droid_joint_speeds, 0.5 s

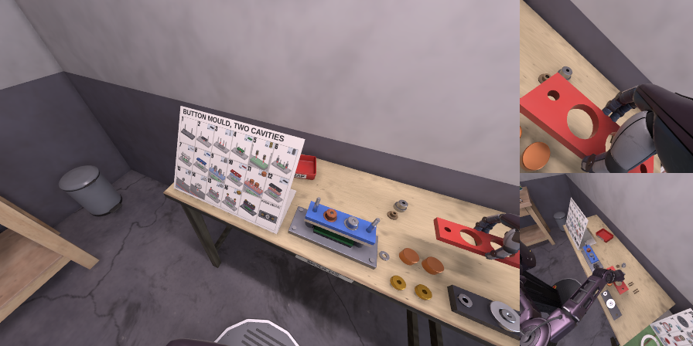R joints 114 75 -124 105 -110 47 -141, 506 -351 145, 0 0 -100, 100 -1 0, 52, tips 14 8 105, 20 73 105, 5 73 105, -8 36 47, -18 35 43. Torso joints 679. Base. Camera 124 31 562, 63 30 -72, 43 -90 0

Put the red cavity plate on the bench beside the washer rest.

[-0.34, -0.08, -0.03, -0.61, 0.43, -0.46, -0.62, 0.53, -0.003, -0.002, -0.002, 0.000, 0.000, 0.000, 0.000, 0.000, 0.000, 0.000, 0.000, 0.000, 0.000, 0.000, 0.000, 0.000, 0.000, 0.000, 0.000]
